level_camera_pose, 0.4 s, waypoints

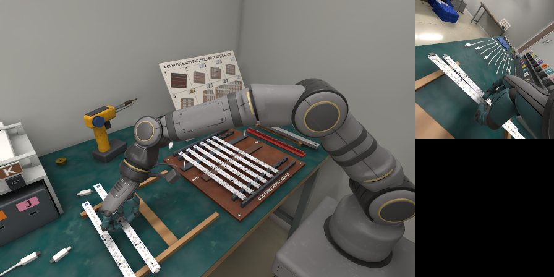R -176 422 321, 0 100 0, -73 0 -69, 5, tips 15 26 90, 15 50 92, 5 36 55. Base. Camera 450, 1 52 85, 100 -2 0
R456605330500600500427500431005t500500500i500500500m500500500 B500500500

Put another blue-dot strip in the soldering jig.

R474599348500600500427500431000t500505498i500495498m500501498
